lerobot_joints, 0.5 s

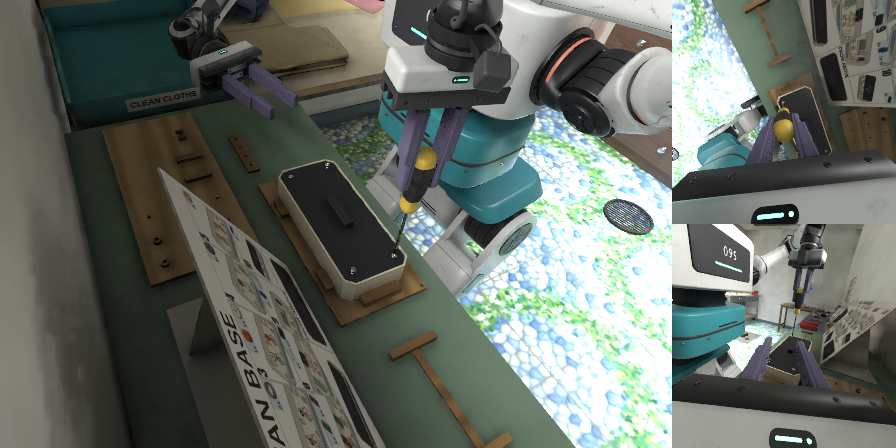R joints 74 69 -93 103 -8 69 74, 352 -123 145, -25 97 -7, 97 25 0, 44. L joints 146 47 -116 122 130 -87 135, 322 189 214, 0 -1 -100, 94 -34 0, 29. Torso joints 274. Base. Camera 672 467 583, -42 -52 -74, -83 55 9
{"right_j1.pos": 73.5, "right_j2.pos": 69.1, "right_j3.pos": -93.3, "right_j4.pos": 103.2, "right_j5.pos": -8.1, "right_j6.pos": 68.6, "right_j7.pos": 73.7, "right_grip.pos": 35, "left_j1.pos": 146.0, "left_j2.pos": 47.1, "left_j3.pos": -115.9, "left_j4.pos": 121.8, "left_j5.pos": 130.0, "left_j6.pos": -87.4, "left_j7.pos": 135.5, "left_grip.pos": 22, "t1.pos": 274.4, "forward.pos": 0.0, "left.pos": 0.0, "turn_left.pos": 0.0}

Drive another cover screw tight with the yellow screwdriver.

{"right_j1.pos": 73.5, "right_j2.pos": 69.2, "right_j3.pos": -93.3, "right_j4.pos": 103.2, "right_j5.pos": -8.1, "right_j6.pos": 68.6, "right_j7.pos": 73.7, "right_grip.pos": 34, "left_j1.pos": 145.5, "left_j2.pos": 47.3, "left_j3.pos": -116.1, "left_j4.pos": 122.4, "left_j5.pos": 129.4, "left_j6.pos": -86.8, "left_j7.pos": 135.7, "left_grip.pos": 0, "t1.pos": 274.4, "forward.pos": 0.0, "left.pos": 0.1, "turn_left.pos": 0.0}
